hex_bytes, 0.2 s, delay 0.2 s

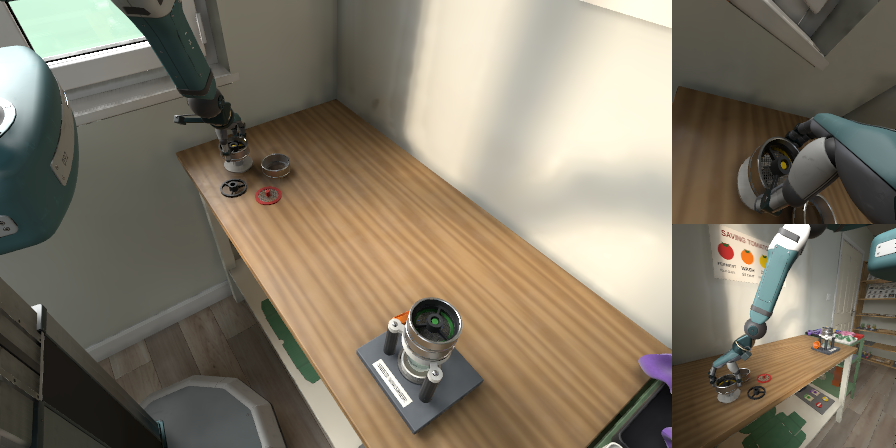R -286 654 924, 0 100 0, 16 0 99, 74, tips 15 1 125, 21 90 125, 4 91 125. Camera 718, 0 72 69, 100 0 0

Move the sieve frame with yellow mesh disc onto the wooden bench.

6A37D97FE7F780089A63A800800800800800800800800800
